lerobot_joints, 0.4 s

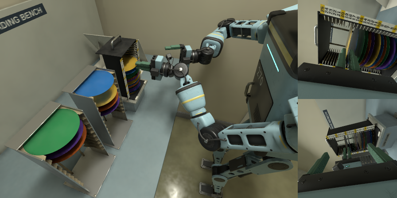R joints 75 55 -87 131 -27 -55 5, 505 -141 260, 93 37 0, 0 -1 -100, 110. L joints 47 -9 -41 92 -45 -56 -40, 620 -22 279, 100 -1 0, 0 0 -100, 10. Torso joints 499. Base. Camera 361 543 694, 24 -64 -73, -95 -31 -4
{"right_j1.pos": 75.2, "right_j2.pos": 55.2, "right_j3.pos": -87.0, "right_j4.pos": 130.9, "right_j5.pos": -27.1, "right_j6.pos": -54.6, "right_j7.pos": 5.0, "right_grip.pos": 100, "left_j1.pos": 47.0, "left_j2.pos": -8.9, "left_j3.pos": -40.6, "left_j4.pos": 91.5, "left_j5.pos": -45.5, "left_j6.pos": -56.3, "left_j7.pos": -40.4, "left_grip.pos": 9, "t1.pos": 499.2, "forward.pos": 0.0, "left.pos": 0.0, "turn_left.pos": 0.0}

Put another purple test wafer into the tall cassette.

{"right_j1.pos": 75.2, "right_j2.pos": 55.2, "right_j3.pos": -87.0, "right_j4.pos": 131.0, "right_j5.pos": -27.1, "right_j6.pos": -54.6, "right_j7.pos": 5.0, "right_grip.pos": 100, "left_j1.pos": 45.3, "left_j2.pos": -8.6, "left_j3.pos": -41.4, "left_j4.pos": 94.5, "left_j5.pos": -46.0, "left_j6.pos": -57.7, "left_j7.pos": -41.3, "left_grip.pos": 9, "t1.pos": 499.2, "forward.pos": 0.0, "left.pos": 0.0, "turn_left.pos": 0.0}
